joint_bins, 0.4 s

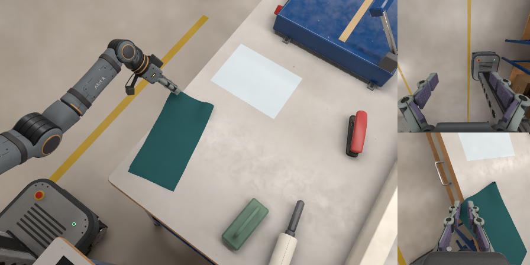R joints 50 -3 44 -35 -75 22, 717 -309 29, 33 -52 -79, -35 -84 40, 15. L joints -7 128 122 121 -65 27, 402 338 219, 0 0 -100, 0 -100 0, 106. Torso joints 730. Camera 279 -712 975, 34 23 -91, 59 -81 1

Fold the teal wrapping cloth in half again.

129 130 132 152 134 130 36 128 128 128 128 128 128 255 128
